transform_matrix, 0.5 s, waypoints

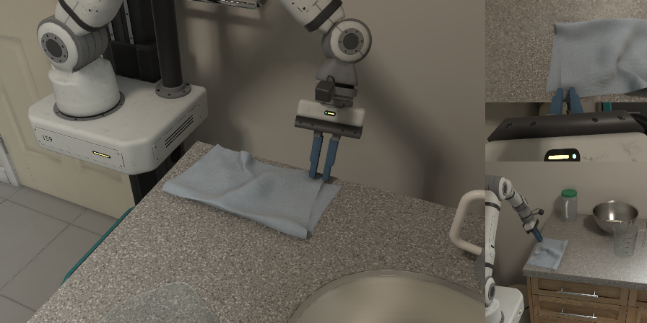R 137 587 16, 42 2 -91, 7 -100 1, 12. Camera 727 708 490, -72 -33 -61, -41 91 -1
matrix: 0.903 0.073 0.424 0.137 0.069 -0.997 0.024 0.587 0.424 0.008 -0.905 0.016; gripper: 0.012

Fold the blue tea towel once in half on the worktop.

matrix: 0.905 0.050 0.422 0.138 0.051 -0.999 0.010 0.598 0.422 0.012 -0.907 0.011
